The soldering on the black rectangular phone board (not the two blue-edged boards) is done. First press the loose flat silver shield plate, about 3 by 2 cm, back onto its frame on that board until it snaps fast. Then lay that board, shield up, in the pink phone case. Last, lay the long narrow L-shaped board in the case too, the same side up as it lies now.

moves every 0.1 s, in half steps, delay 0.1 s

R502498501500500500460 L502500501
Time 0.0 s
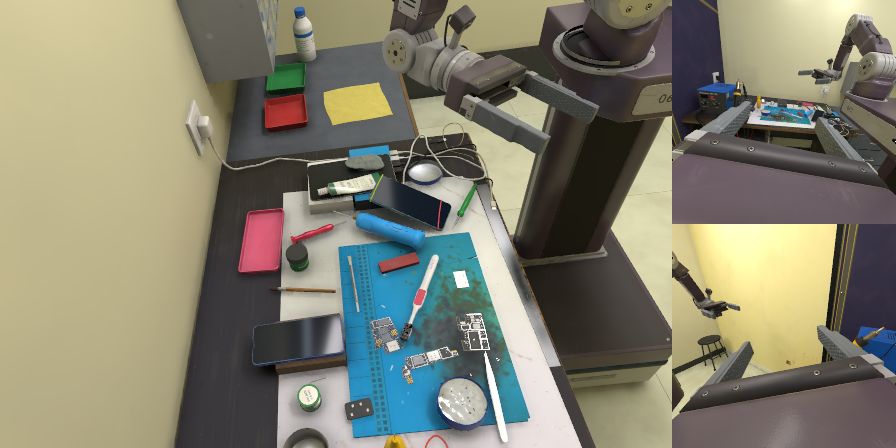C548 R562597368565507424426482435110e539532421 L669602343400507497498511599110e720545377

R498504499501504498460
R492516498504512496460
R486526497509520491460
R480534495512526490472
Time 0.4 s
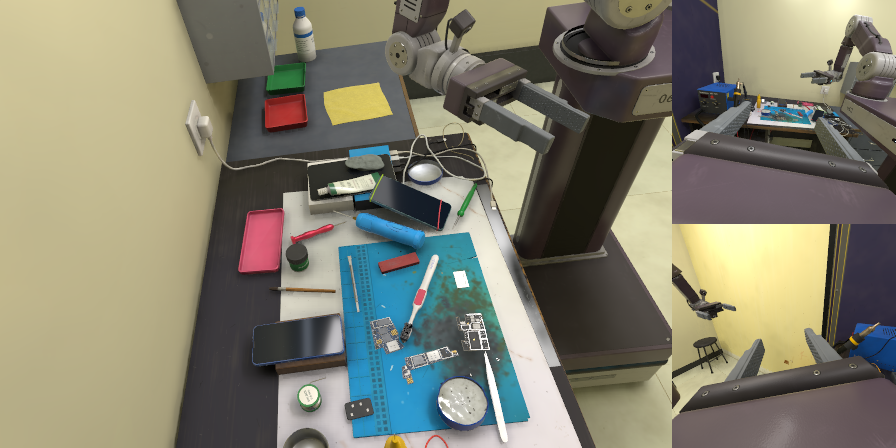C548 R561599367561507421422485439068e538533422 L669602343400507497498511599110e720545377

R478538494516528490500
R477540493518530491500
R477542493521530493500 L502498501
R478544496524530496500
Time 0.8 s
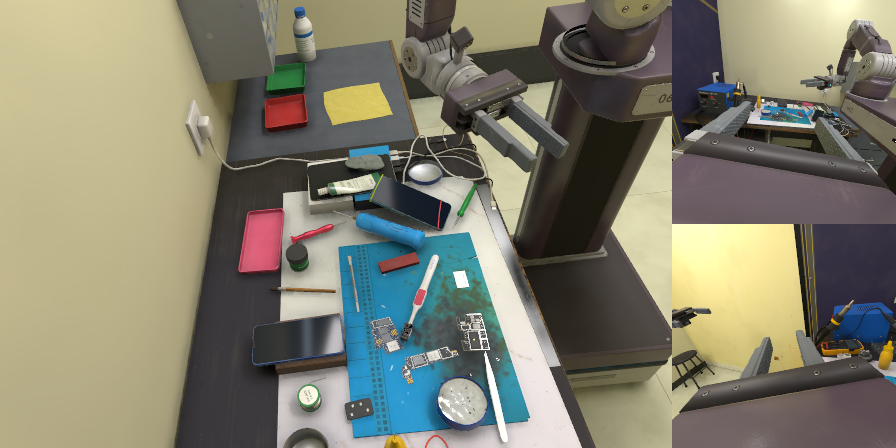C548 R556607366544512411411497455042e536536426 L669602343400507497498511599110e720545377

R478544496526528497500
R477546497529526501500
R477548497532522502500
R477550497533518505500
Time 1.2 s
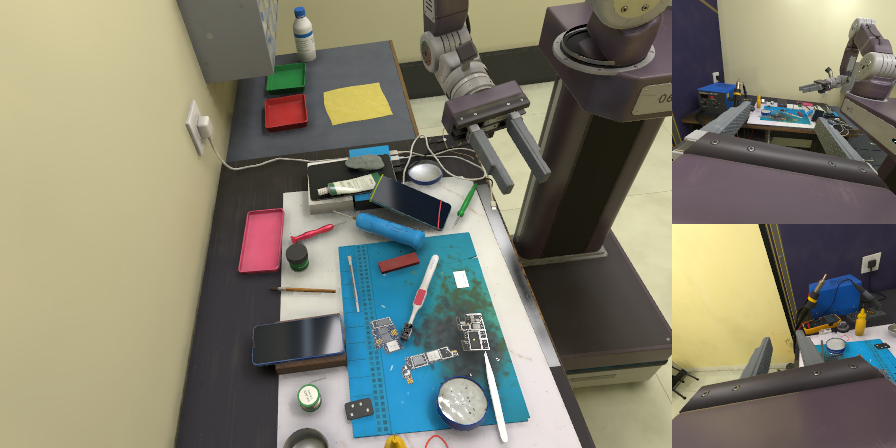C548 R552616365528526408404505472042e537535427 L669602343400507497498511599110e720545377

R479552498534516508500
R478552500536514509500
R475552501536512509500
R475554501535510511500
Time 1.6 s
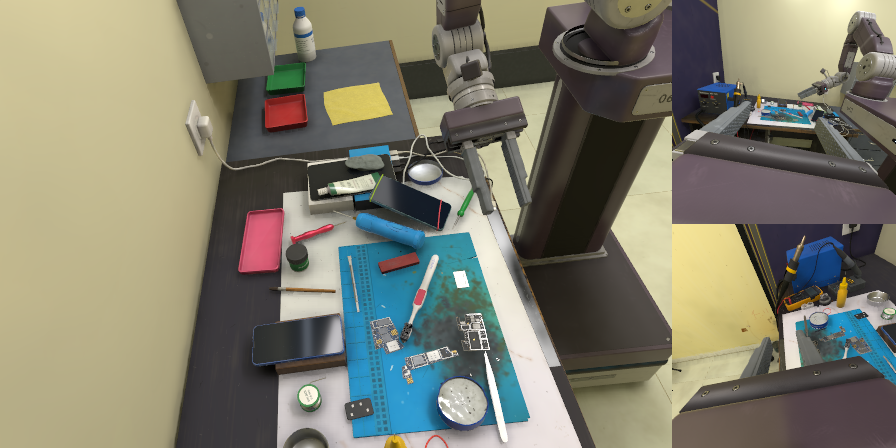C548 R546629364515552416401506486042e541530423 L669602343400507497498511599110e720545377

R475558501537508511500
R474560503538508510500
R474560503534508508500
R475558501530506506500
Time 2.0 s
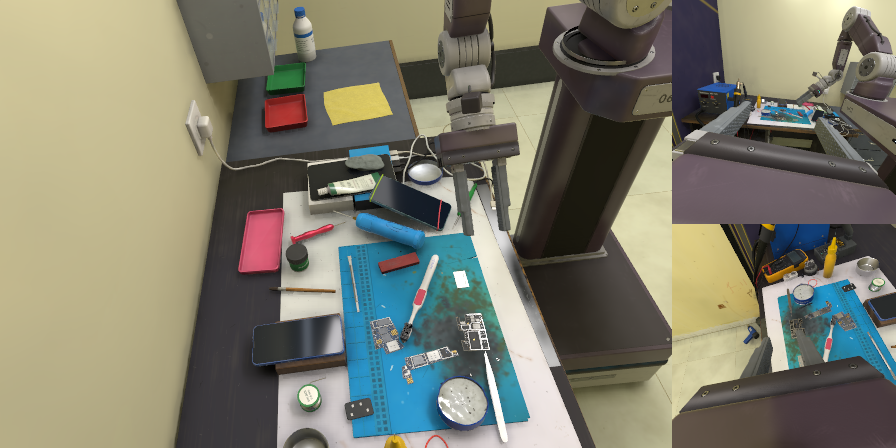C548 R540641364506573431400502493042e543529414 L670602343400507497498511599110e720545377

R479548501524506505500
R484536501516504503500
R490520502510502503500
hold
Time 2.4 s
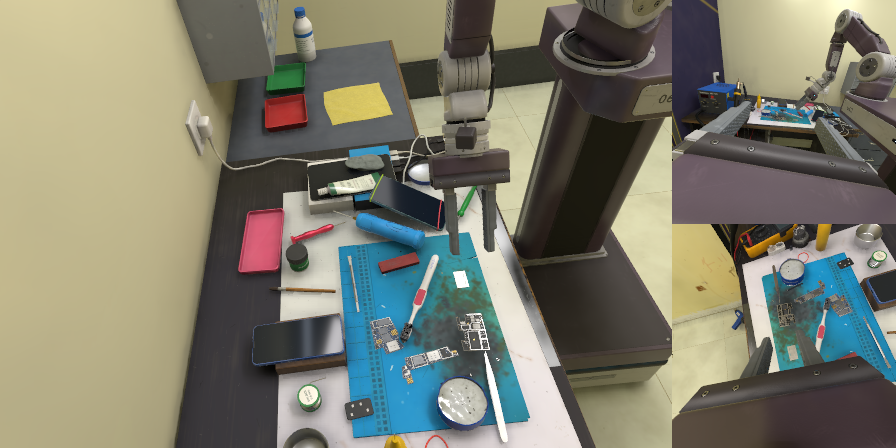C548 R537650364502582442400500496042e543532406 L669602343400507497498511599110e720545377

hold
R501498503
hold
R500500500 L499500502
R500510500e500512500 L501510503e500512500
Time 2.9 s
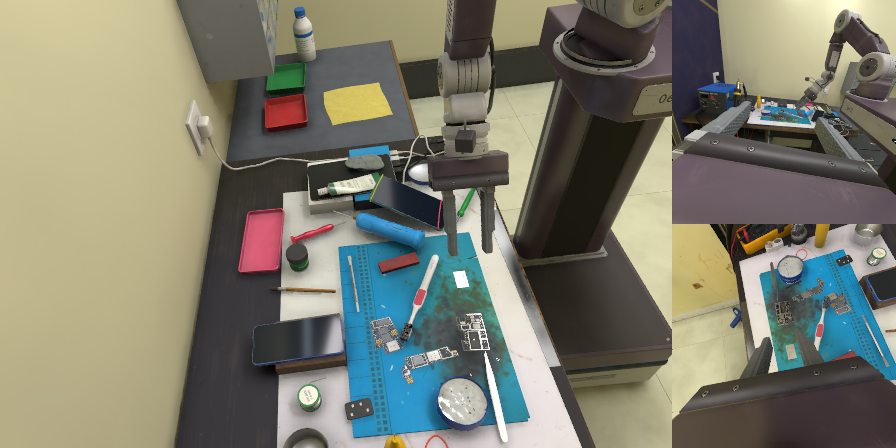C548 R536651364502583444400500496042e543532406 L670602343400507497498511599110e720545377

R502526501e500528500 L501526503e500528500
R502542501e498542499 L502542501e501542498
R502550501e495550497 L500550500e502550496
R501550503e495550497 L500552500e502550496
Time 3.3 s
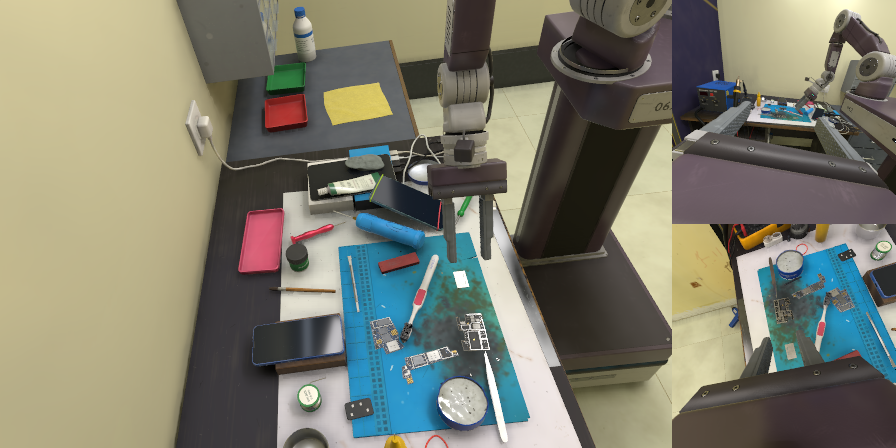C548 R536656364502583444400500497042e543537405 L669606343400507497498511599110e720550376

R501542503e498544499 L501544503e500544500
R499528502e507532504 L501528503e498532504
R502512501e510514503 L501512503e497516505
hold
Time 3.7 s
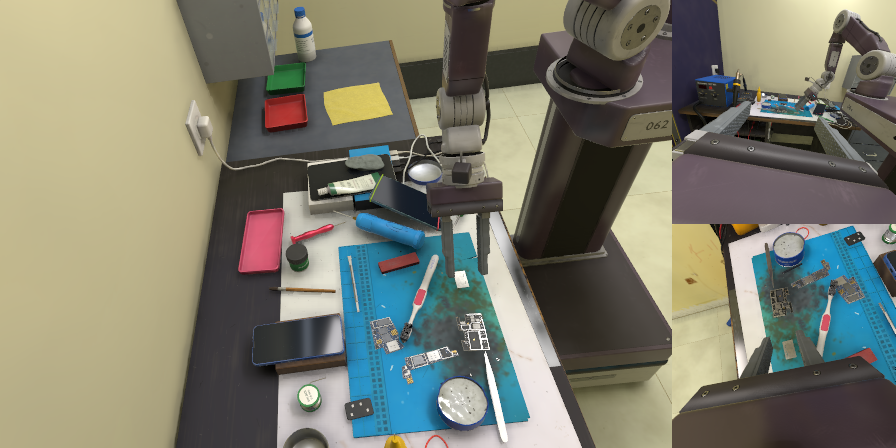C548 R536666364502583444400500497042e542547405 L669617343400507497498511599110e720559376

hold
R499500502
hold
hold
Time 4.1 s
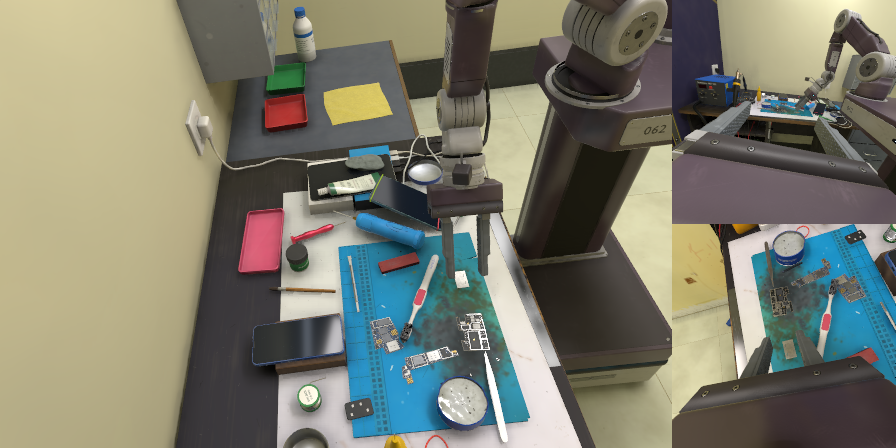C548 R536666364502583444400500497042e543547405 L669617343400507497498511599110e720560377

R499502502
R499506502 L502498501
R498508504501498498500
R498510504
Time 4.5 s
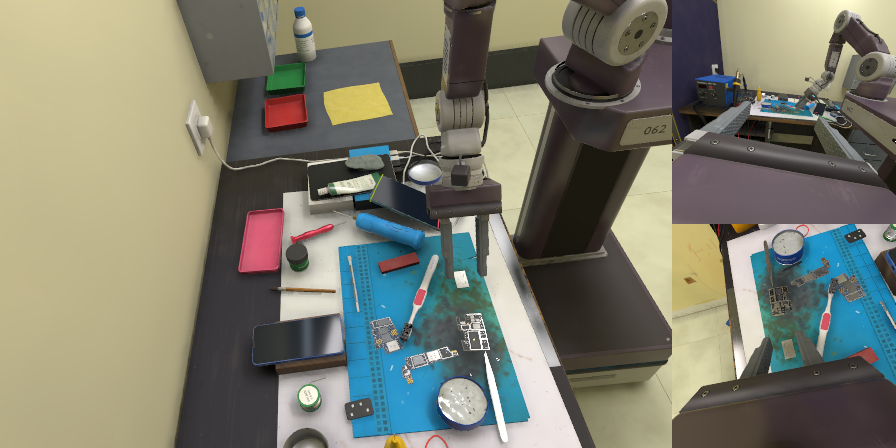C548 R536667364502583444400500497042e542548405 L669617343400507497498511599110e720560377

R498510504
R498510504500498500500
R498510504
R498510504
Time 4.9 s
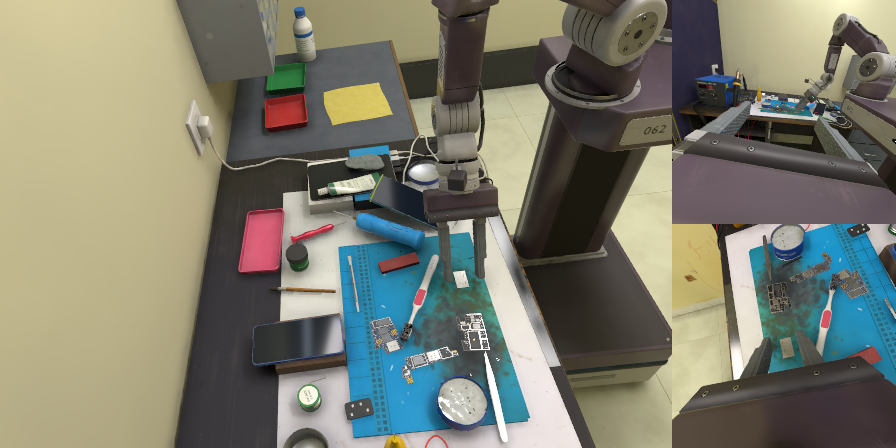C548 R535670365503583444400501495042e541550405 L669617343400507497498511599110e720560377

R499510502
R499510502
R499508502
R501506503
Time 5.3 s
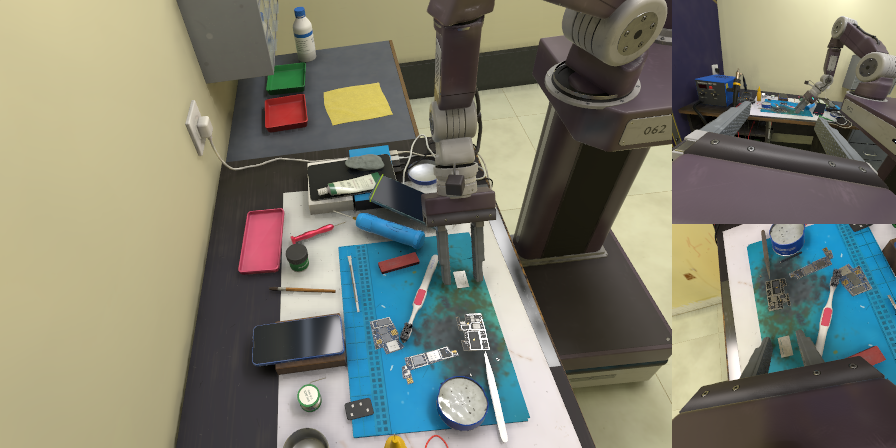C548 R535672365504583444400501495042e539552405 L669617343400507497498511599110e720560377

R502498501
hold
hold
hold
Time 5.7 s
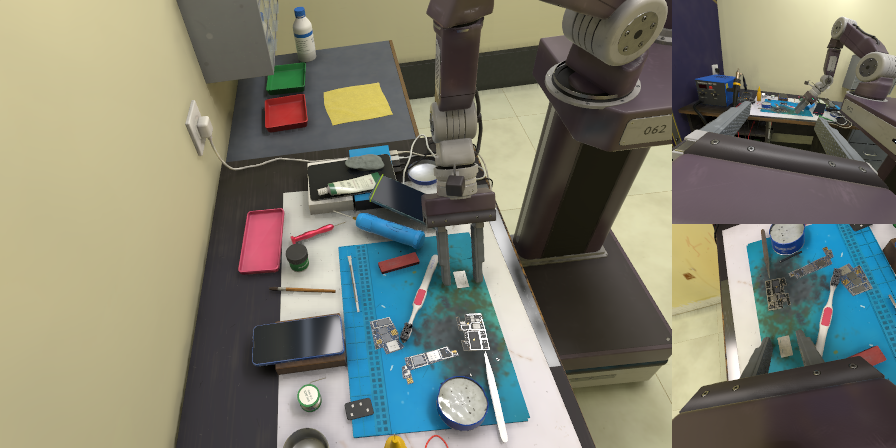C548 R535672365503583444400500495042e539552405 L669617343400507497498511599110e720560377

hold
hold
R499498502500500500468
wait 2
R502500501
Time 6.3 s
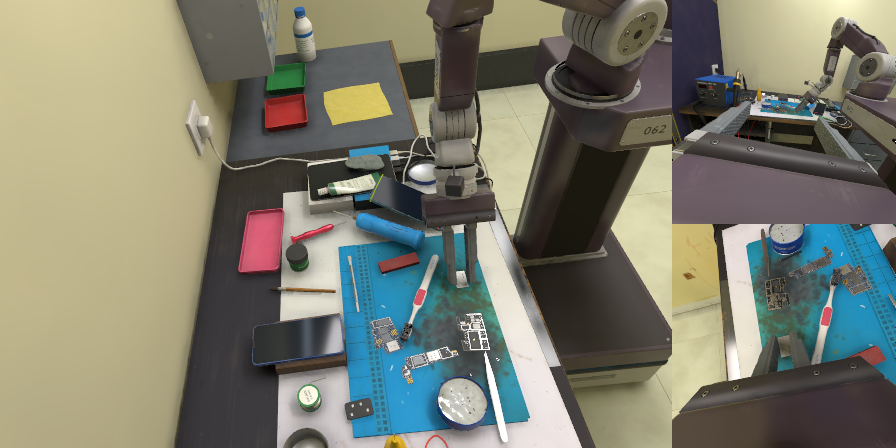C548 R535672365503583445400501495019e539552405 L669617343400507497498511599110e720560377

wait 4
R502500501
hold
hold
R502498501
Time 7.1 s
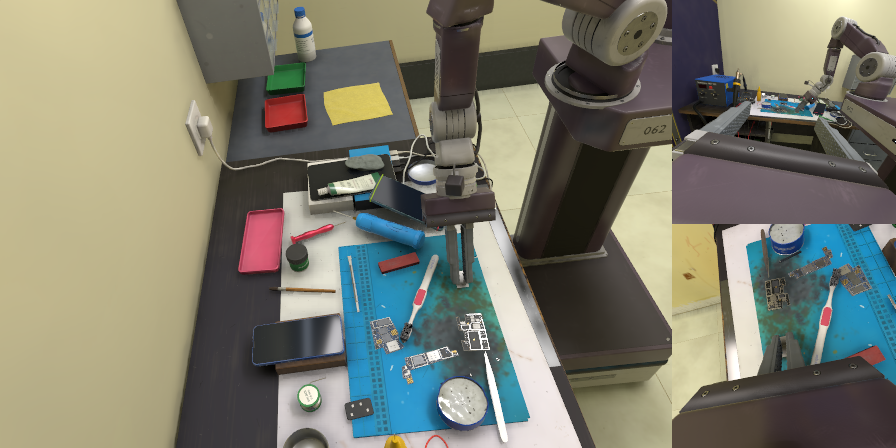C548 R535672365503583444400500495010e539552405 L669617343400507497498511599110e720560377

R502496501500498500517
hold
hold
hold
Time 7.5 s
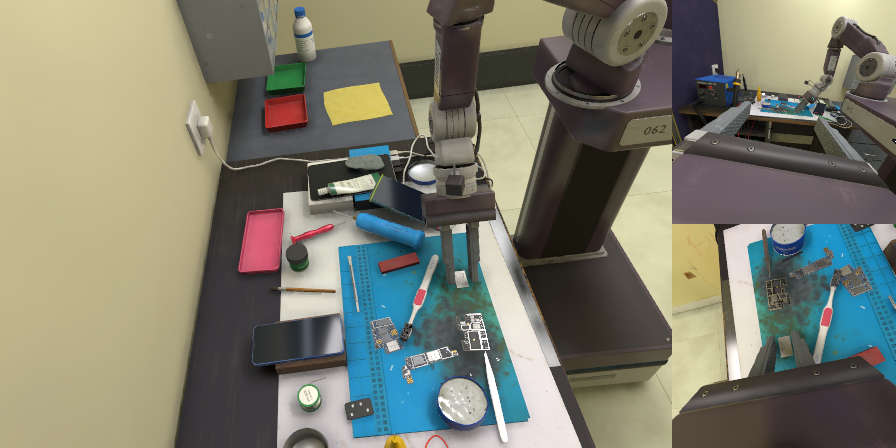C548 R535672365504583445400501494027e539552405 L669617343400507497498511599110e720560377

hold
R502500501
R502502501
R501504503
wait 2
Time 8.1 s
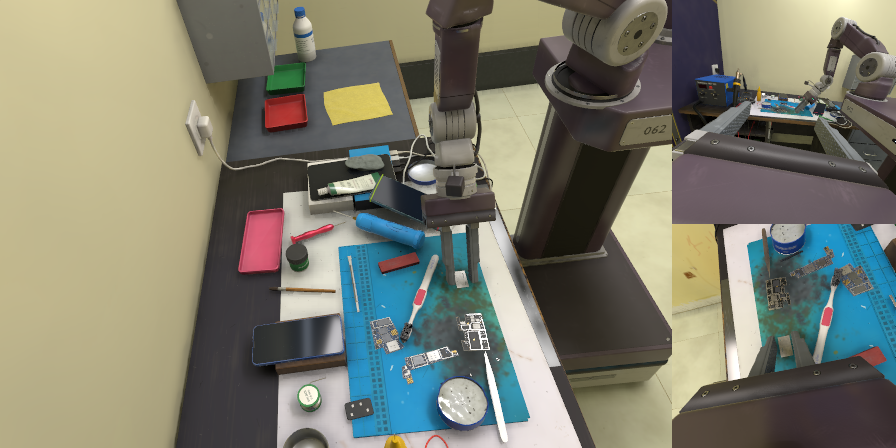C548 R535672365504583444400500494027e539553405 L669617343400507497498511599110e720560377

R499500502500502500483
hold
R502500501500500500500
R502500501
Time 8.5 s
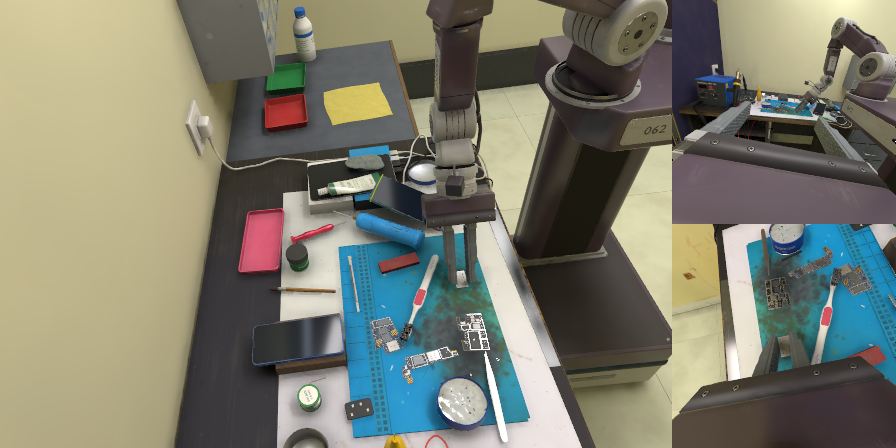C548 R535672365503583444400500494019e539553405 L669617343400507497498511599110e720560377

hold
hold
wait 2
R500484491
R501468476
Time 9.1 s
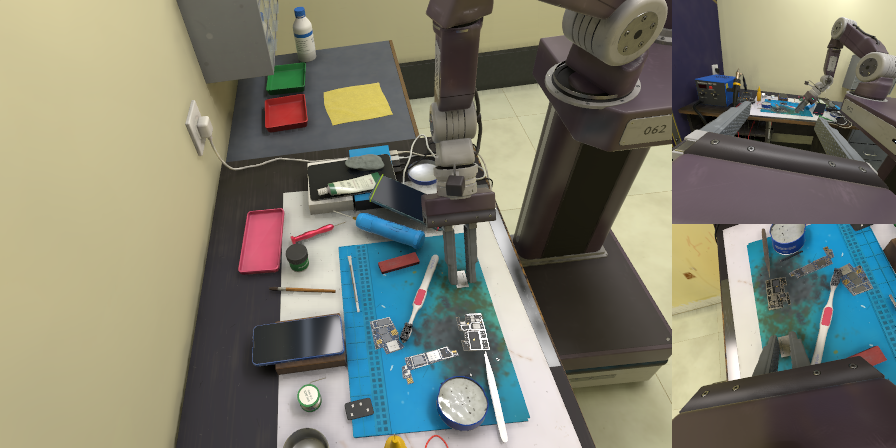C548 R535672365504583444400500494019e539553405 L669617343400507497498511599110e720560377

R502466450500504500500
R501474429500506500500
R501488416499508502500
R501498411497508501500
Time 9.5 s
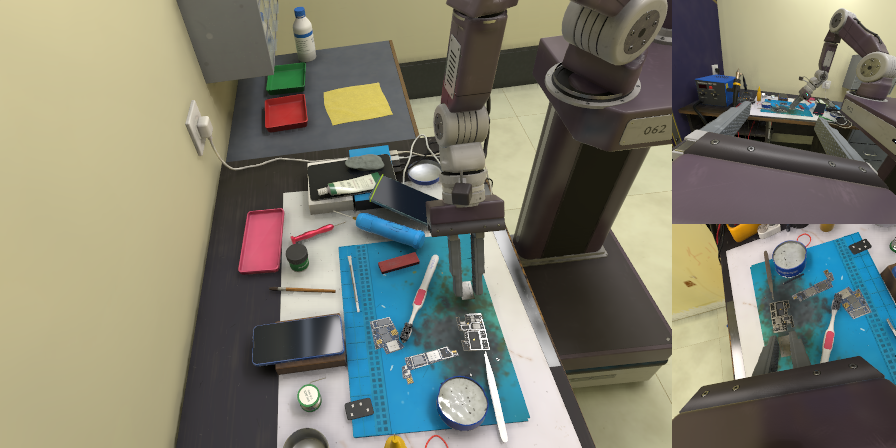C548 R535667353502584445400500497020e545548399 L669617343400507497498511599110e720560377

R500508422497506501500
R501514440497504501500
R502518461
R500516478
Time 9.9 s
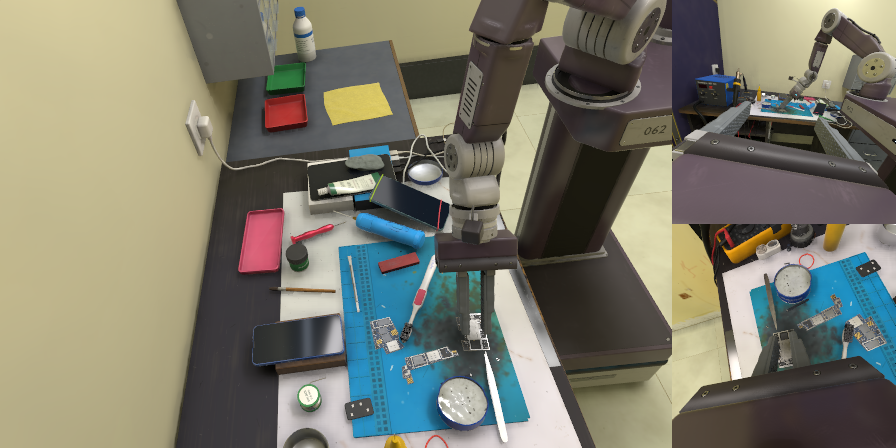C548 R535669338500583444400500501020e550551389 L669617343400507497498511599110e720560377

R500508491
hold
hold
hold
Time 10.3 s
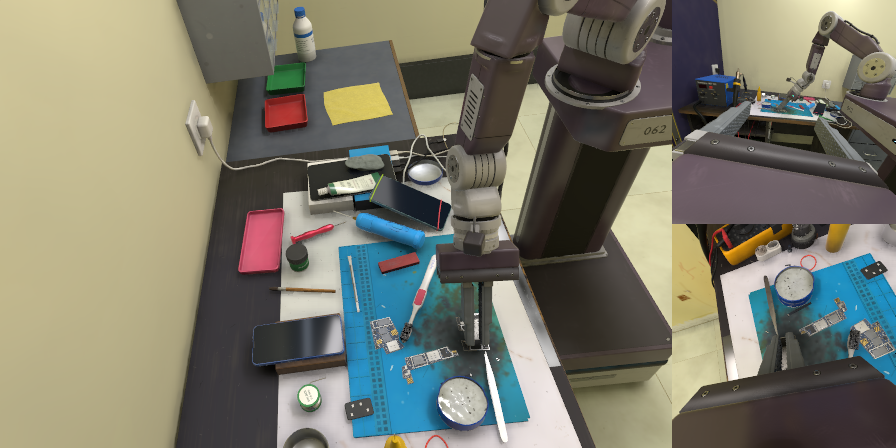C548 R535671336499583444400500501010e549553386 L669617343400507497498511599110e720560377

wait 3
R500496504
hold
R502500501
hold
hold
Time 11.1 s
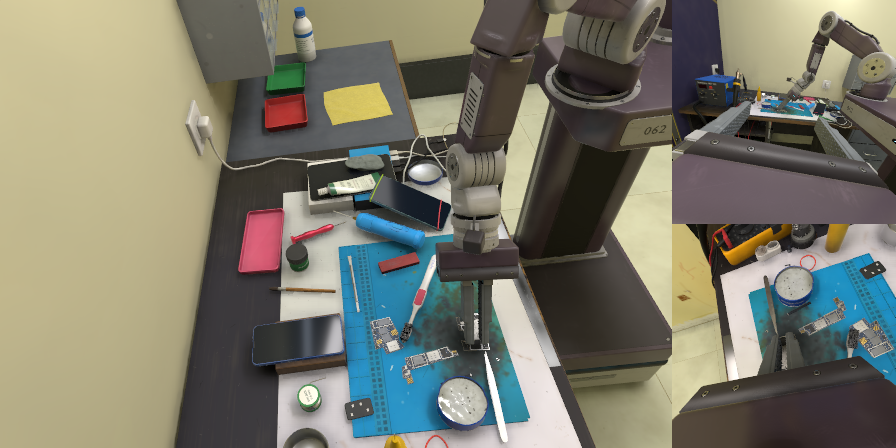C548 R535671336499583444400500501010e549553386 L669617343400507497498511599110e720560377

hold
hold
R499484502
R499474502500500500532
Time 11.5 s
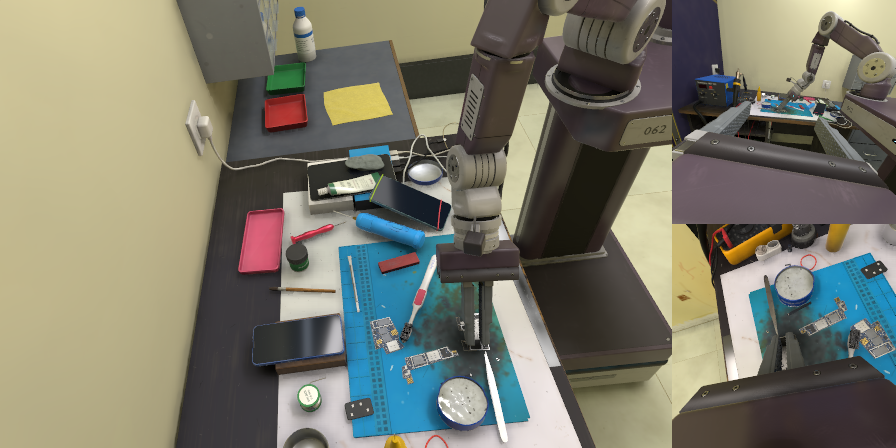C548 R536671336499583444400500501010e549553386 L669617343400507497498511599110e720560377

R502480501
R502492501
hold
hold
hold
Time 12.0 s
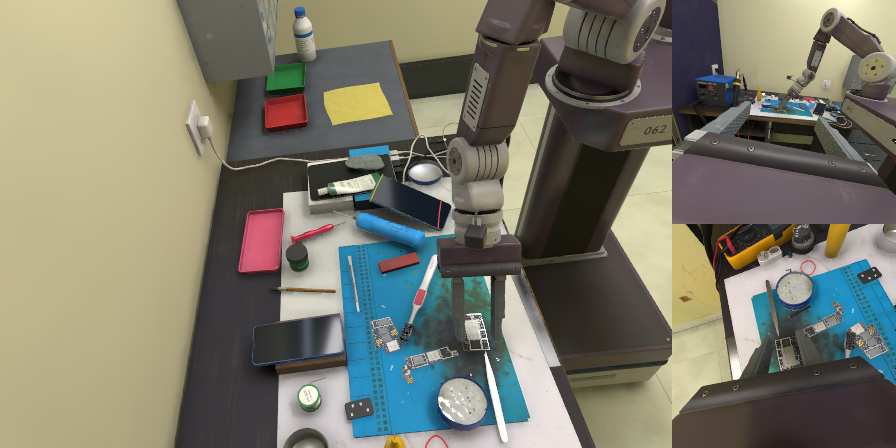C548 R536668336499583444400500501042e551551387 L669617343400507497498511599110e720560377

hold
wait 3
R501504507504500500485
R501508512511498501500
R500510513513498500500
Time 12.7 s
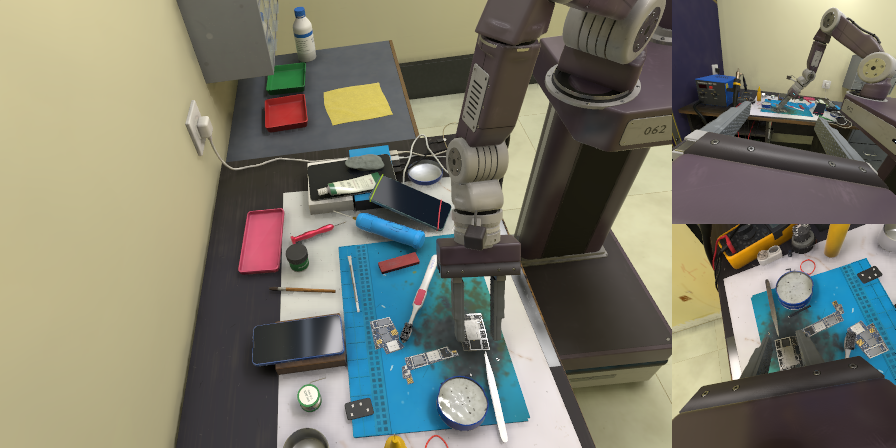C548 R536668336499584445400500501042e551551387 L669617343400507497498511599110e720560377

R497512514515500501500
R499512515516500499500
R500510513513500500500
R500506509
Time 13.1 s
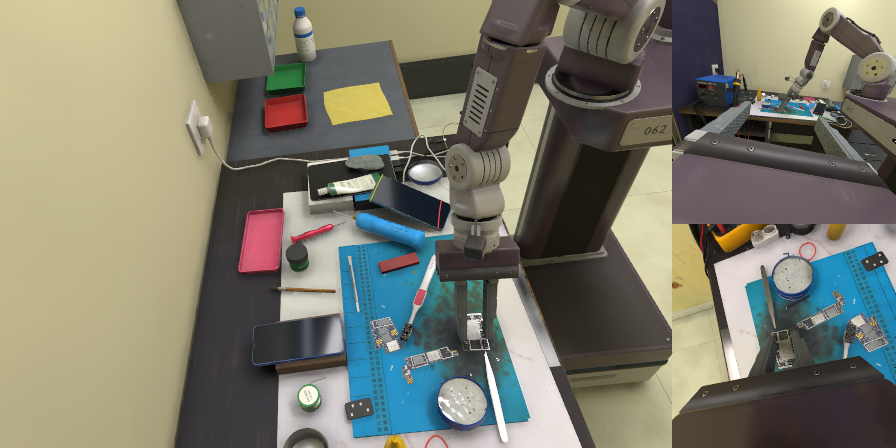C548 R535671339500589454400500500027e552551386 L669617343400507497498511599110e720560377

R500504504
R499502502502500501500
R499500502
hold
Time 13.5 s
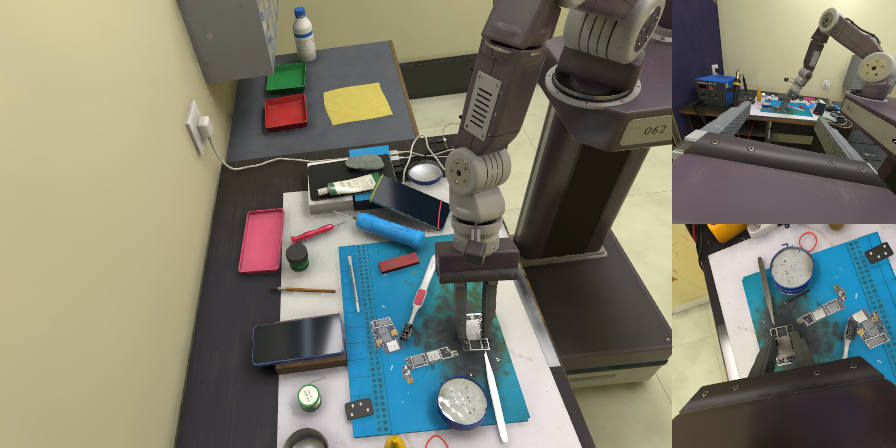C548 R535672340500590457400500500027e552551385 L669617343400507497498511599110e720560377

hold
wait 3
R501498503500500500489
hold
hold
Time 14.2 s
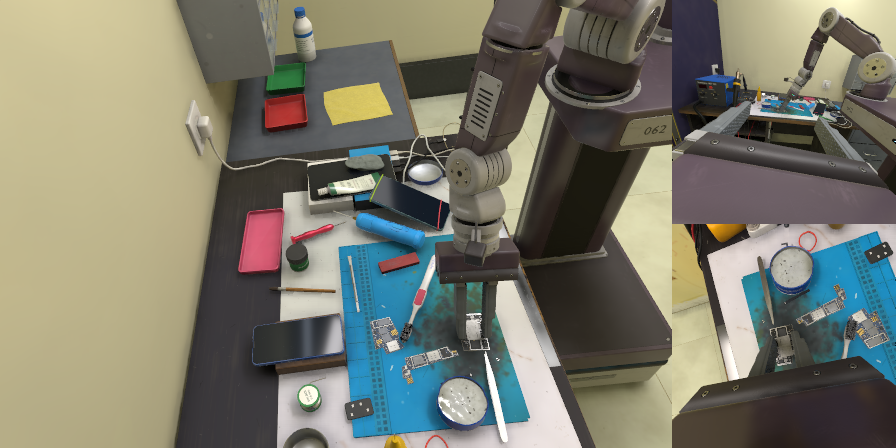C548 R535672340500591458400500500027e552551385 L669617343400507497498511599110e720560377

R500498500
hold
R500498500500500500496
hold
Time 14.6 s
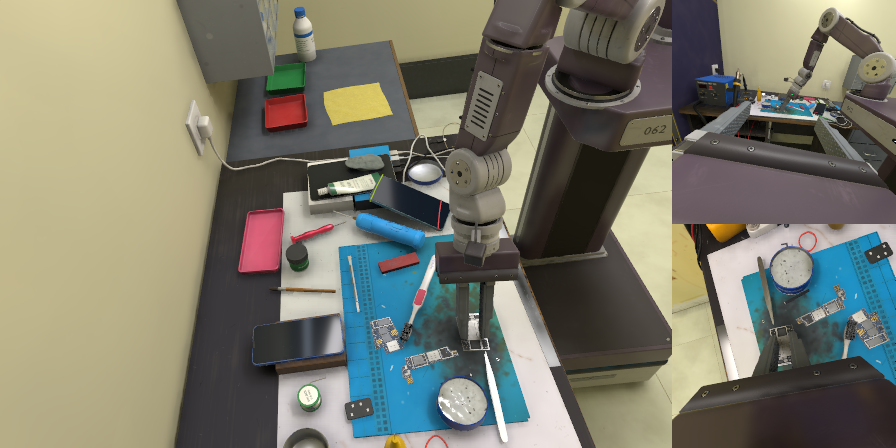C548 R535672339500591458400500500020e552551385 L669617343400507497498511599110e720560377

hold
R501496498
R500492491
R503492481500502500500
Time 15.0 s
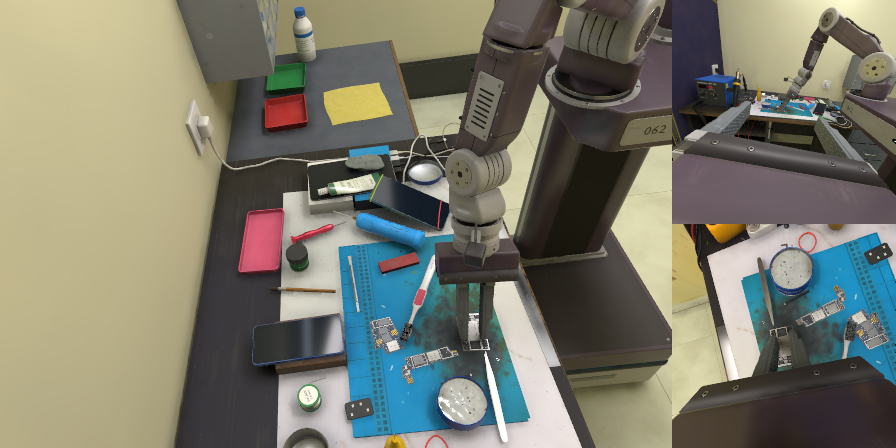C548 R535672339500591458400500500020e552551385 L669617343400507497498511599110e720560377

R503496477
R502500483
hold
R500500500
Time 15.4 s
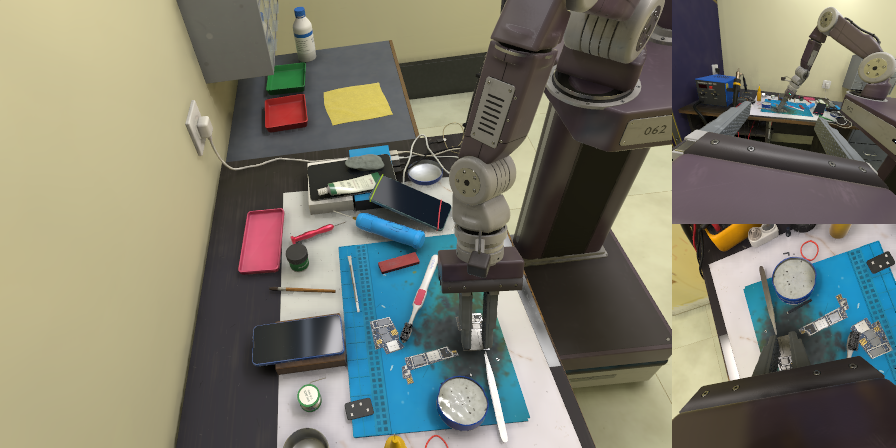C548 R535672335499591458400500501020e554552383 L669617343400507497498511599110e720560377

R499502502
R499504502
hold
hold
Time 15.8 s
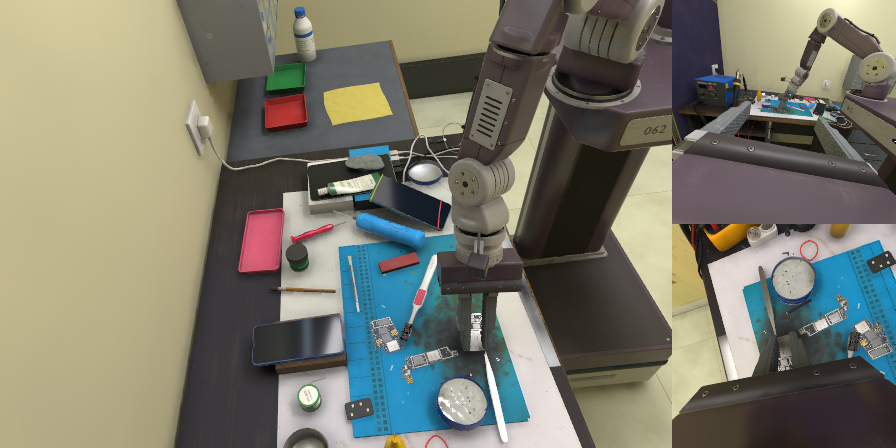C548 R535672335499591458400500501020e554552383 L669617343400507497498511599110e720560377

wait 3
R502498501
R502494501
R502488501
R501486503
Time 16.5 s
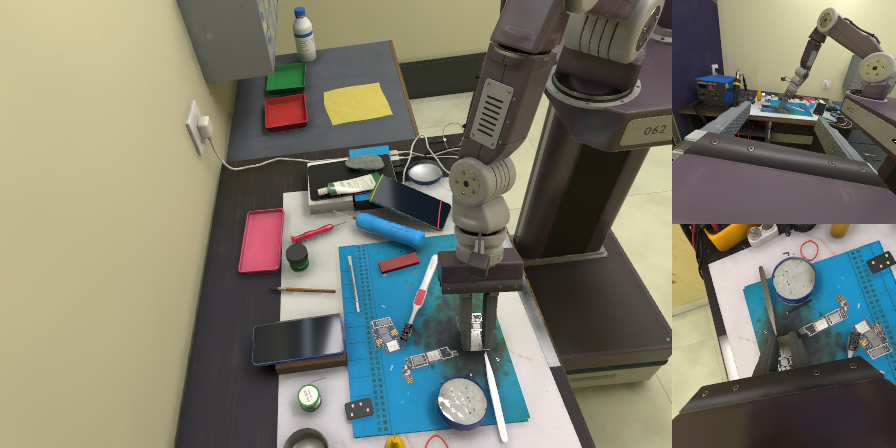C548 R535672335499591458400500501020e554552383 L669617343400507497498511599110e720560377

R499490502
R499494502
hold
hold
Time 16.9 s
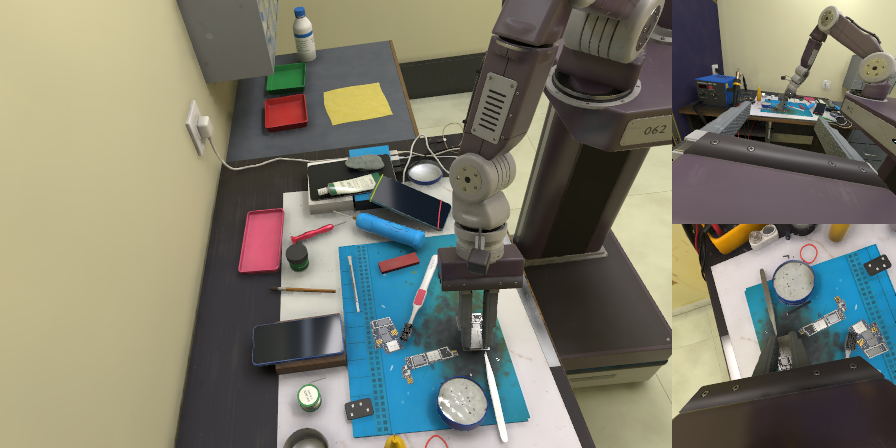C548 R535670335499591458400500501020e554551384 L669617343400507497498511599110e720560377

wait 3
R501502503498502499500
R503506504
R501506503
R501504503
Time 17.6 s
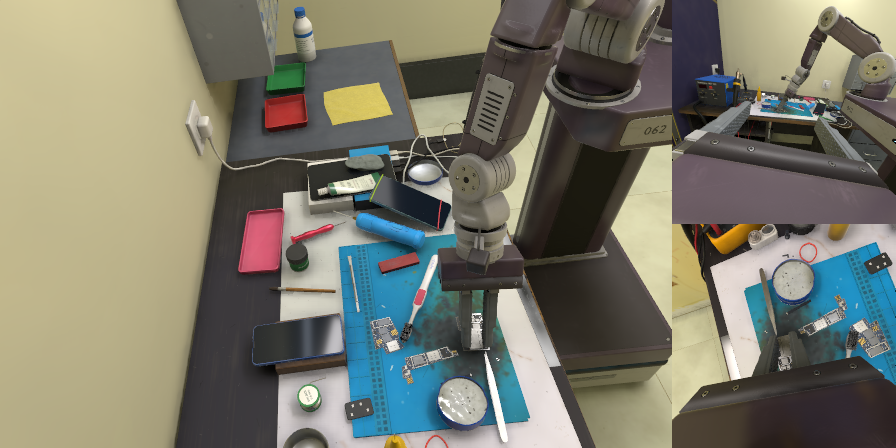C548 R535671335499590457400500502020e554551383 L669617343400507497498511599110e720560377

R502504501
R502502501500500500514
R500500500500500500504
hold
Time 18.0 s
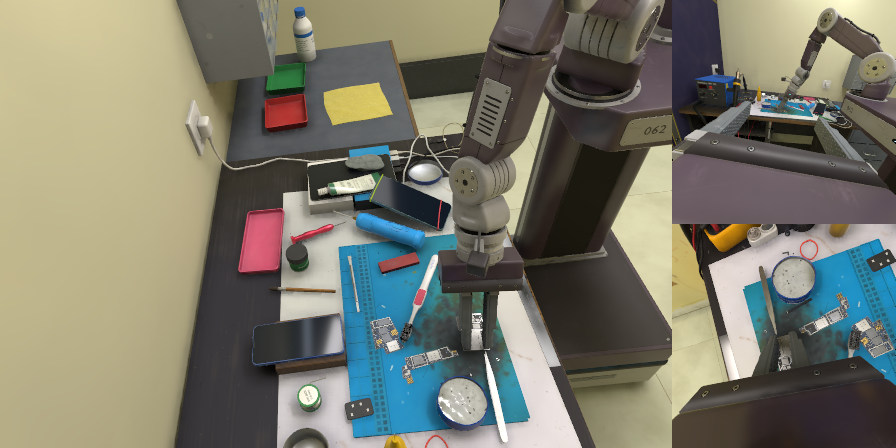C548 R535672335499590457400500502020e554552383 L669617343400507497498511599110e720560377

R501498503
hold
hold
hold
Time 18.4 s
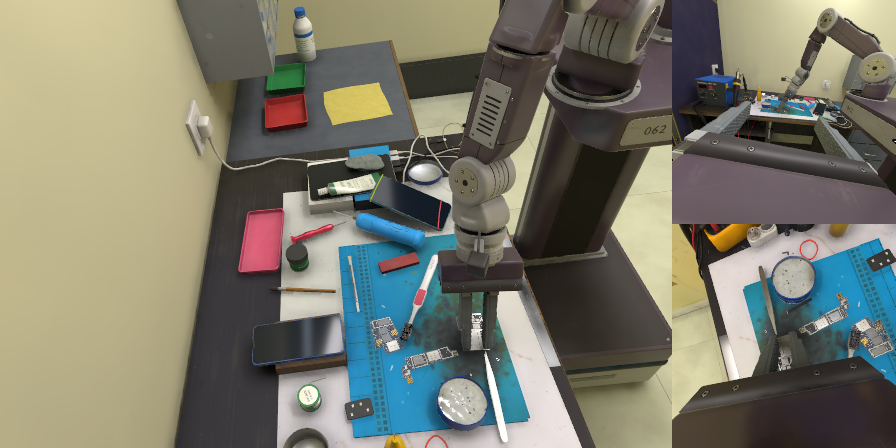C548 R535672335499590457400500502025e554552383 L669617343400507497498511599110e720560377

hold
hold
R499496502
R499492502
R502490501
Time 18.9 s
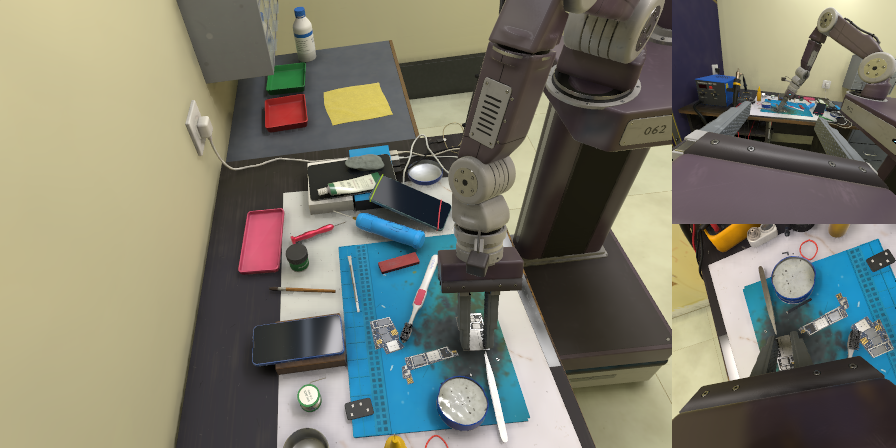C548 R535672335499590457400500502024e554552383 L669617343400507497498511599110e720560377

R502492501
hold
hold
hold
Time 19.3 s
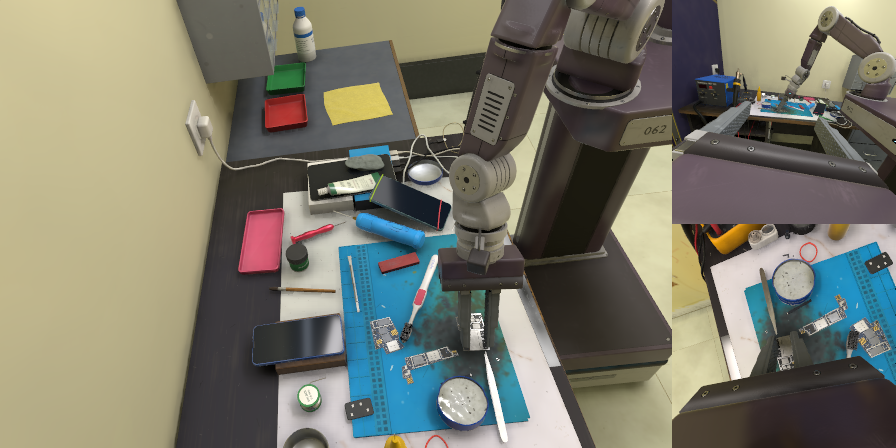C548 R535671335499590457400500502024e554551383 L669617343400507497498511599110e720560377

R501498503500500500483
hold
hold
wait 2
R500504500
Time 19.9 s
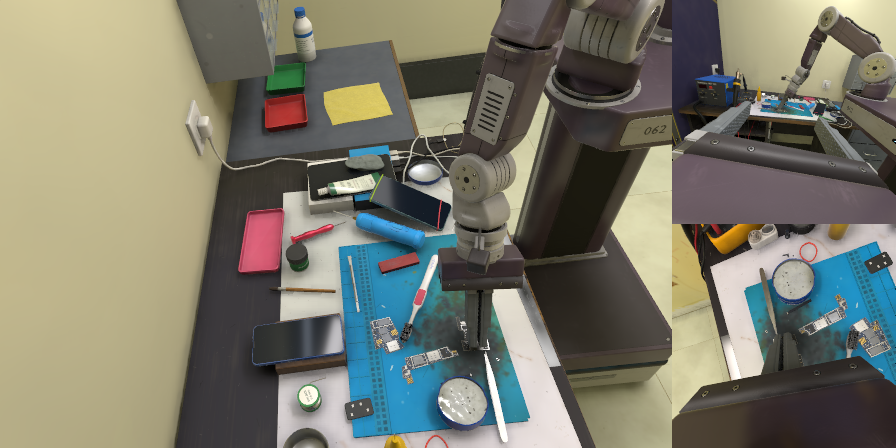C548 R535671335499591458400500502003e554551384 L669617343400507497498511599110e720560377

R500508500
R501508503
R501506503
hold
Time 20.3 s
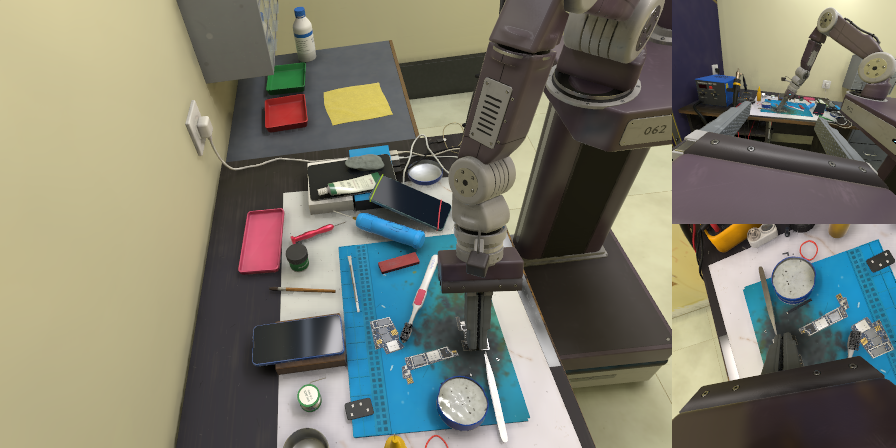C548 R535672335499590457400500502003e554552383 L669617343400507497498511599110e720560377

hold
hold
R501502503500500500500
R501496503
R501488507
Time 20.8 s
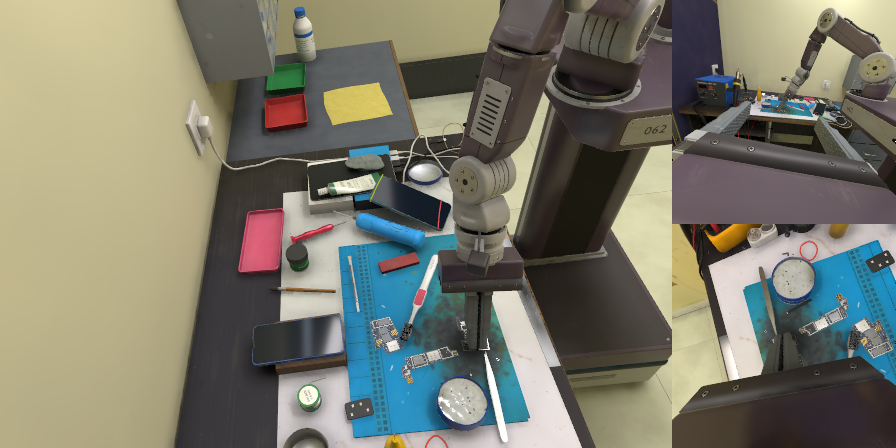C548 R535672335499590457400500502003e553552383 L670617343400507497498511599110e720560377

R501478516497498501500
R500478527493498501540
R500488536489498499540
R499496533489498499540
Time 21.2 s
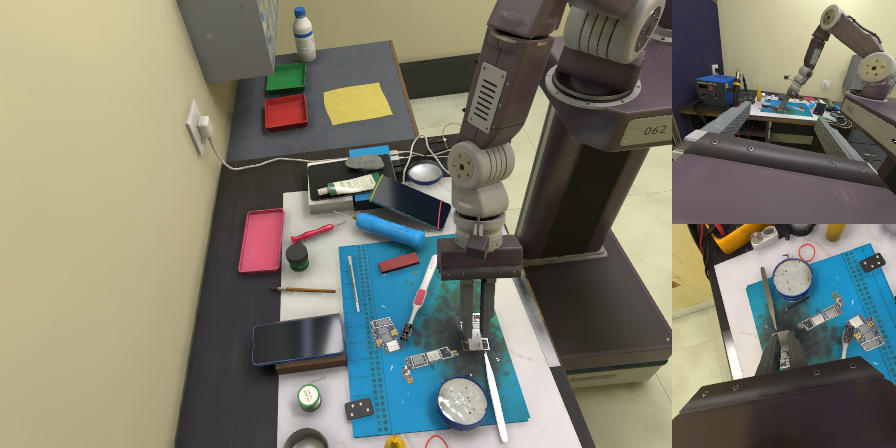C548 R535669339499589454400500501030e554549386 L670617343400507497498511599110e720560377

R498498526491498500515
R499498515
hold
hold
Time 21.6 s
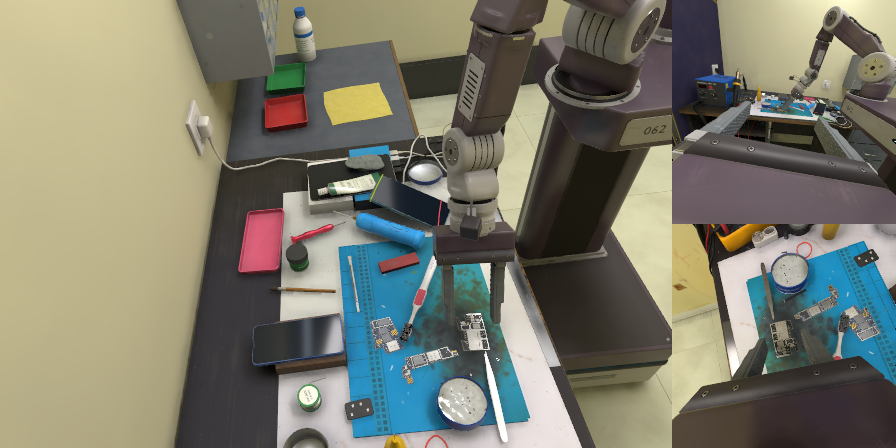C548 R535668343500586450400500500059e550549390 L669617343400507497498511599110e720560377

hold
hold
R501498503
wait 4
R501500503
R504500502
hold
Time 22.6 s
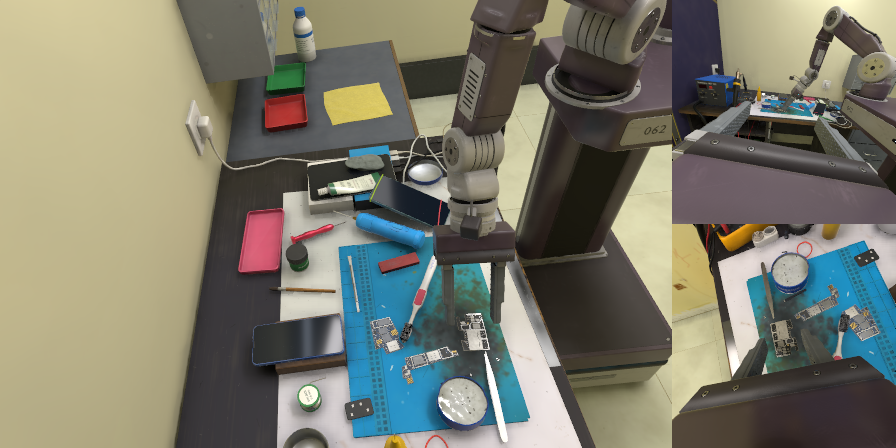C548 R535669343500587450400500500059e550549390 L669617343400507497498511599110e720560377

hold
hold
R499504502498500499491
R500510500
R500512500500498500500
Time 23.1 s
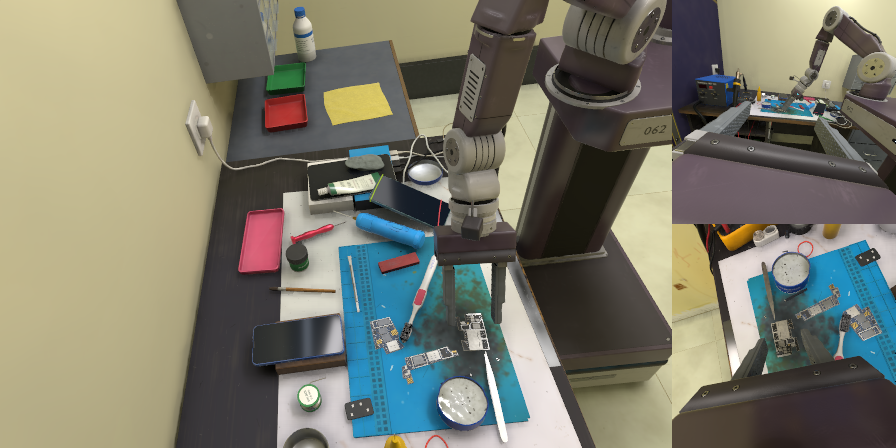C548 R535669343500586450400500500059e550549390 L669617343400507497498511599110e720560377

R500510500
R500508500
R502506501
R501504503
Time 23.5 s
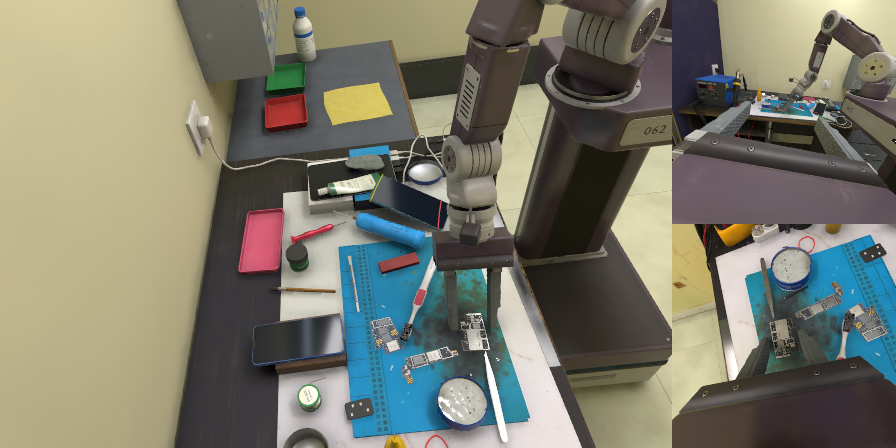C548 R535672343501586450400500499050e549552389 L669617343400507497498511599110e720560377

R501502503
hold
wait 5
R501500503
hold
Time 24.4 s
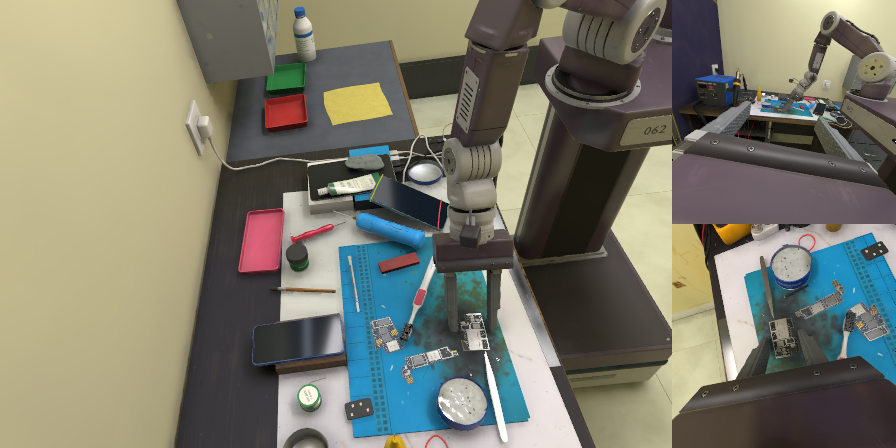C548 R535673343500586450400500499050e548552388 L669617343400507497498511599110e720560377

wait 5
R499500502500500500487
hold
hold
R502500501
